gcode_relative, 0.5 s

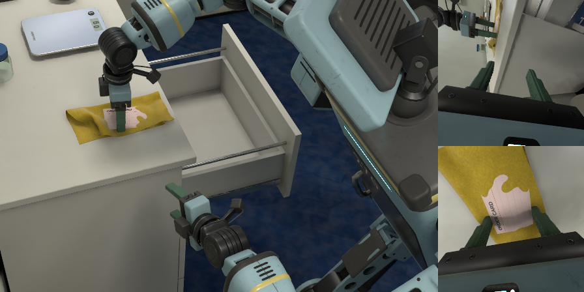R 481 -549 835, 2 -1 -100, 17 99 0, 75. L 446 -241 841, 19 -93 -31, -6 30 -95, 61. Camera 813 730 2064, -30 -64 -71, -93 37 6

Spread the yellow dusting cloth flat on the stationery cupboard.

T1 G91 G1 X0.2 Y61.5 Z-1.9 A0.3 B0.4 C0.0 S71.5
